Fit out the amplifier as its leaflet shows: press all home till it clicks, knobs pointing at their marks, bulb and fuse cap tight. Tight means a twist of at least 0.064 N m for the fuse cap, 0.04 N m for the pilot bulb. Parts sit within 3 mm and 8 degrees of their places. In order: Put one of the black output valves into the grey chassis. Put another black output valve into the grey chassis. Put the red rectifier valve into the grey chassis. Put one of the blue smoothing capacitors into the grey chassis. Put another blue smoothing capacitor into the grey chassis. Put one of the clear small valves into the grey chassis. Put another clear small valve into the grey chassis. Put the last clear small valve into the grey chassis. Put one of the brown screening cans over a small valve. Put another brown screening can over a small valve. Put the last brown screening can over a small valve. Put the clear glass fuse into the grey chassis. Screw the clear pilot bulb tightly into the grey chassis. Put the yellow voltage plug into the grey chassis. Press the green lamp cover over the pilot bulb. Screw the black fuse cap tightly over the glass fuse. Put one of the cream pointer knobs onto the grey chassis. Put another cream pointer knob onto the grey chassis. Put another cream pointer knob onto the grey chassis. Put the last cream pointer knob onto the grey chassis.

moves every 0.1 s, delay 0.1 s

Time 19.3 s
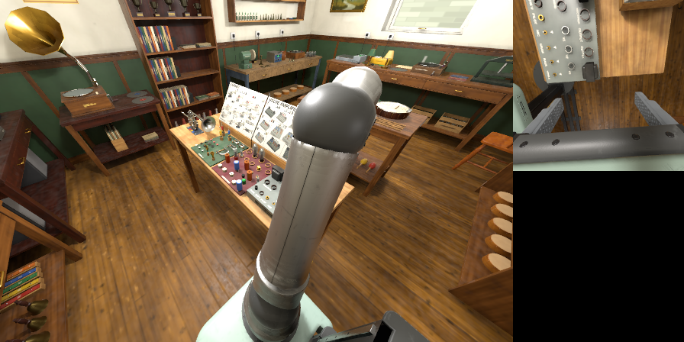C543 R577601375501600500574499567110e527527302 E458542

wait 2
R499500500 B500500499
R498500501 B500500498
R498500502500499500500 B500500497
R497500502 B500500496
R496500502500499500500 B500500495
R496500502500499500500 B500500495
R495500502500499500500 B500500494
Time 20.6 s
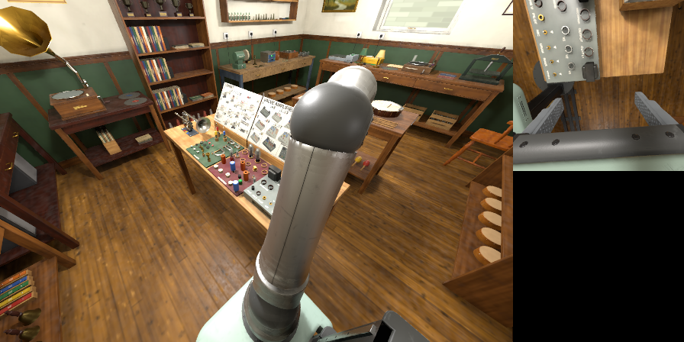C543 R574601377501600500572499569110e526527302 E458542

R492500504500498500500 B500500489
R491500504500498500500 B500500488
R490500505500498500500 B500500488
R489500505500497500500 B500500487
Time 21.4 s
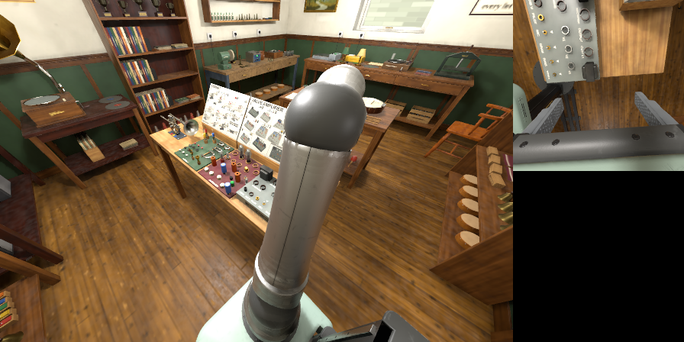C543 R565601381501600500566499575110e524526302 E458542

R486500505500497500500 B500500483
R486500505500496500500 B500500482
R486500505500496500500 B500500481
R484500505500496500500 B500500481
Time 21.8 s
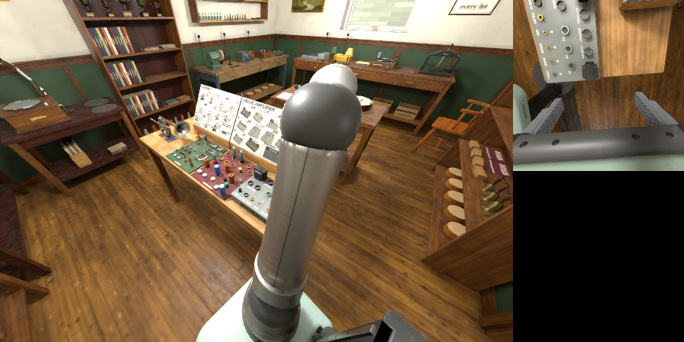C543 R559601383501600500562499578110e522526302 E458542

R483500505500496500500 B500500481
R484500505500496500500 B500500480
R484500505500496500500 B500500479
R483500504500496501500 B500500479
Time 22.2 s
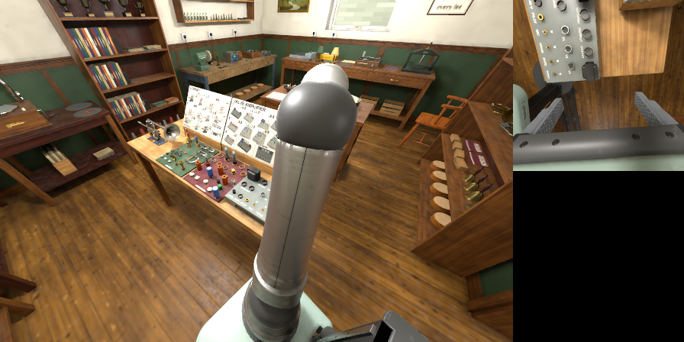C543 R552601386501600500557499582110e521526302 E458542

R482500504500496501500 B500500479
R481500504500496500500 B500500478
R481500504500495500500 B500500477
R481500504500495500500 B500500477
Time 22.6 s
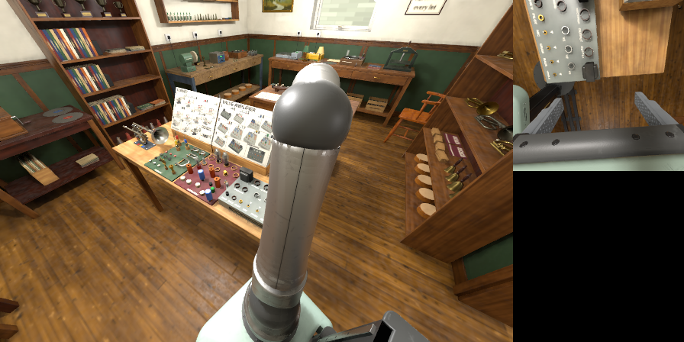C543 R544602388500600500552499585110e519526302 E458542

R480500504500496500500 B500500477
R480500503500496500500 B500500477
R481500502500495500500 B500500476
R480500502500495500500 B500500476
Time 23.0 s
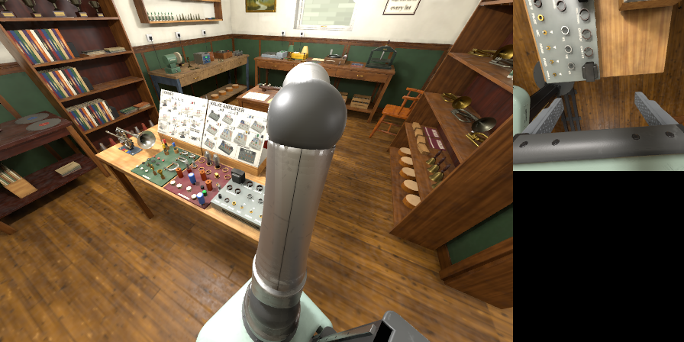C543 R535601389500600500546499589110e517526302 E458542

R479500502500495500500 B500500476
R479500502500495500500 B500500476
R479500502500496500500 B500500475
R479500501500496500500 B500500475
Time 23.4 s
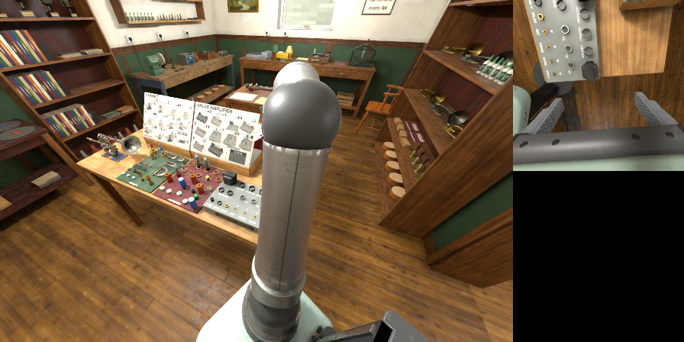C543 R526601390501600500539499592110e516526301 E458542

R478500500500495500500 B500500475
R479500500500495500500 B500500475
R479500500500495500500 B500500475
R479500499500495500500 B500500476
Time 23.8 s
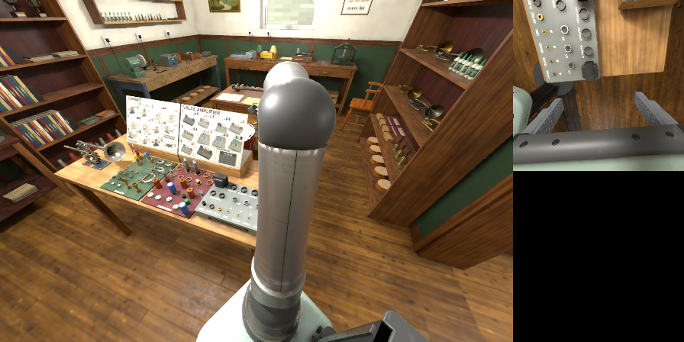C543 R516601390501600501532499595110e514525301 E458542

R479500499500495500500 B500500476
R479500499500495500500 B500500476
R480500498500495500500 B500500476
R480500497500495501500 B500500475
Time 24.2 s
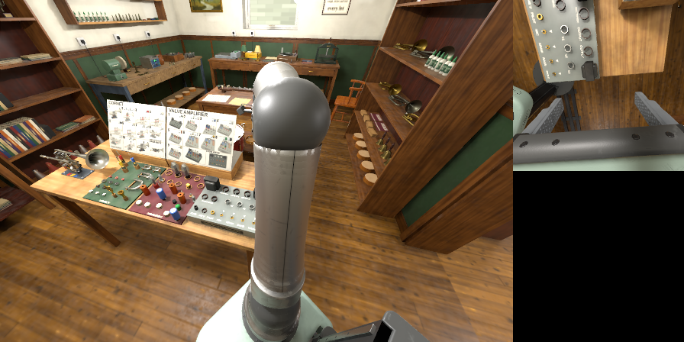C543 R507601390501600501525499597110e512525301 E458542

R480500498500495501500 B500500476
R480500498500496500500 B500500476
R480500497500496500500 B500500477
R481500496500495500500 B500500477
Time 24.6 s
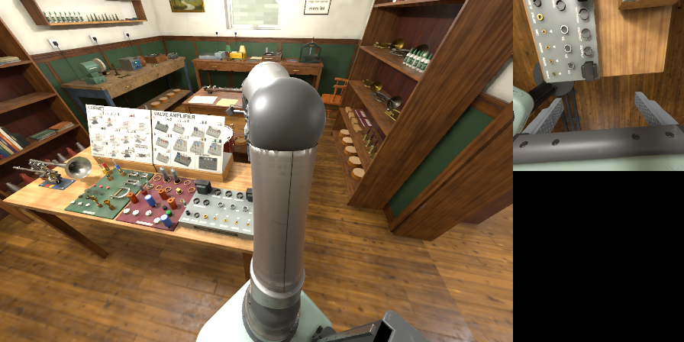C543 R498602388500600501518499598110e510525300 E458542

R481500496500495500500 B500500477
R481500496500496500500 B500500478
R482500496500496500500 B500500478
R482500495500496500500 B500500478
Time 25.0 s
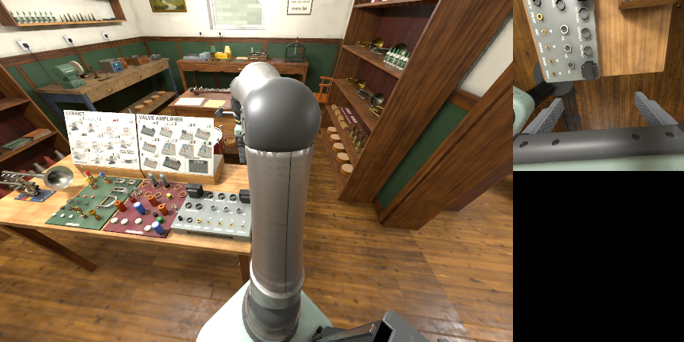C543 R490602387500600501511499599110e509525300 E458542

R483500495500496500500 B500500479
R483499495500496500500 B500500480
R483500495500496500500 B500500480
R484500495500496500500 B500500481
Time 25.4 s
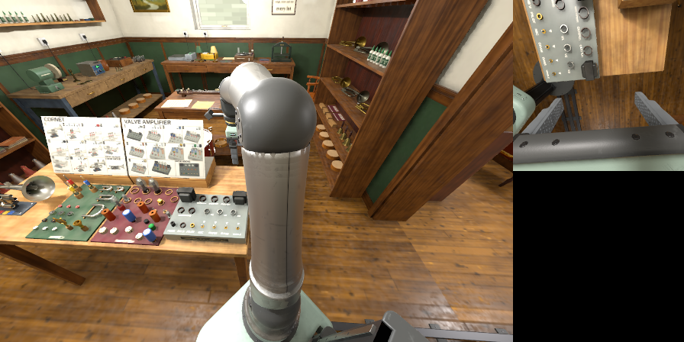C543 R482601384500600501505499600110e507525299 E458542

R486500495500496500500 B500500481
R486500495500496500500 B500500482
R486500495500497500500 B500500482
R486500495500497500500 B500500483
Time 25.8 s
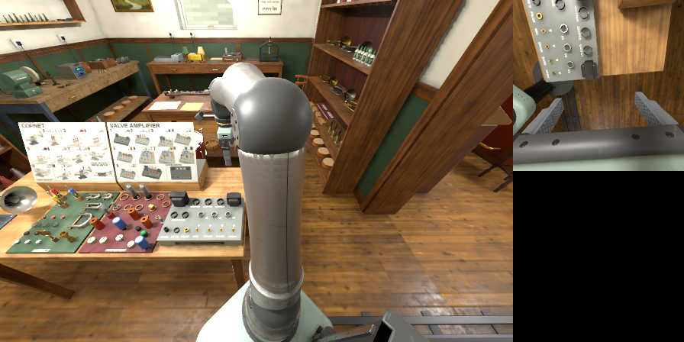C543 R475601382500600501498499600110e506525299 E458542

R487500495500497500500 B500500484
R488500495500497500500 B500500485
R489500495500497500500 B500500485
R490500495500497500500 B500500486
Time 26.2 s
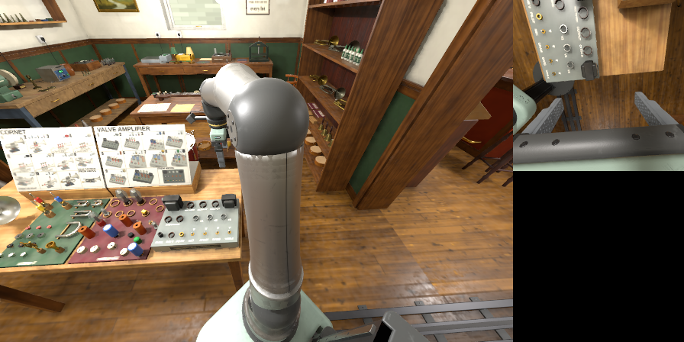C543 R469601380500600501494499600110e505525298 E458542

R490500496500497500500 B500500487
R490500496 B500500488
R491500496500498500500 B500500489
R492500496500498500500 B500500489
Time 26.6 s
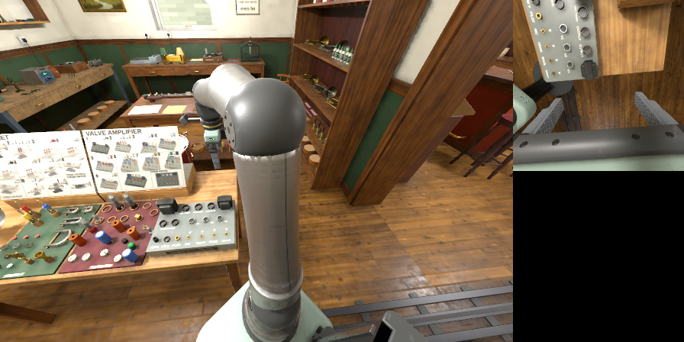C543 R465601378500600501490499599110e504525298 E458542

R493500496500498500500 B500500490
R493500497500498500500 B500500491
R494500497500498500500 B500500492
R495501497 B500500493
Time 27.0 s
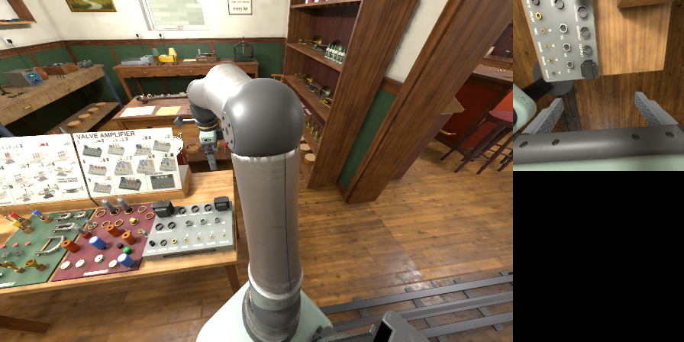C543 R461601376501600501487499599110e504525298 E458542

R495500497500499501500 B500500494
R496500498 B500500495
R497500499500499500500 B500500496
R497500499 B500500496
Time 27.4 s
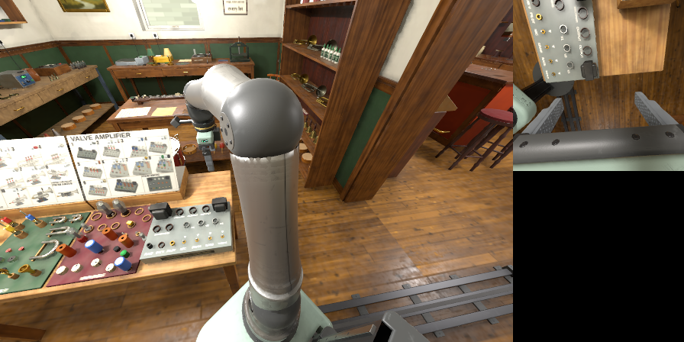C543 R459601375500600501485499599110e504525297 E458542

hold
R499500499 B500500498
hold
hold
hold
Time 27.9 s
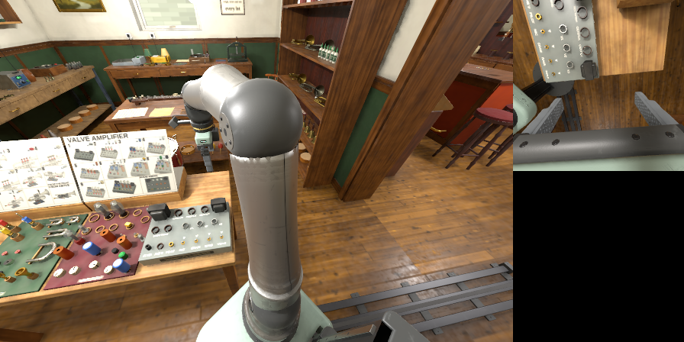C543 R458601374500600501484499599110e503525297 E458542

E507500
E528502
E560504
E593507
E616508
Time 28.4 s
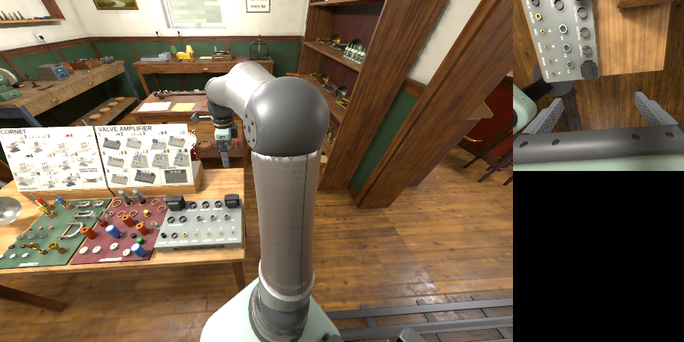C543 R481601380500600501500499600110e514525297 E467543

E624509
E615508
E591507
E555504
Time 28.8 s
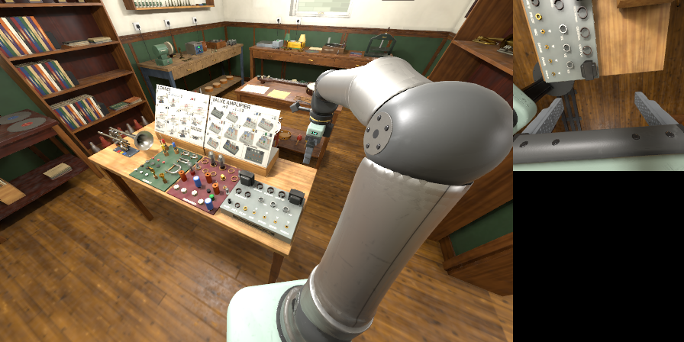C545 R559600370501600501549499587110e546524282 E497545

hold
hold
hold
hold
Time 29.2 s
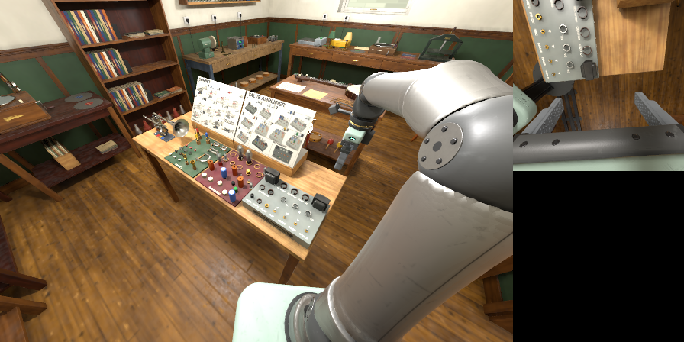C546 R578600362501600501561499579110e553524276 E505546

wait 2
R496500502
R490501505501502501500
R481503509501503501500
R474505512501504501500
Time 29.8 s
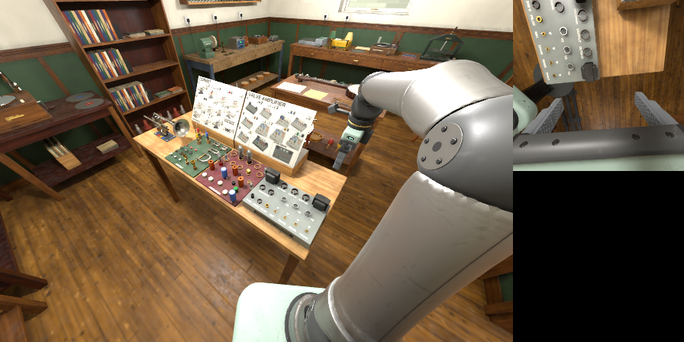C546 R576600363500600501562499579110e553524276 E505546

R467507515502505502500
R462508517503506502500
R460507519503506502500
R460506520502506502500
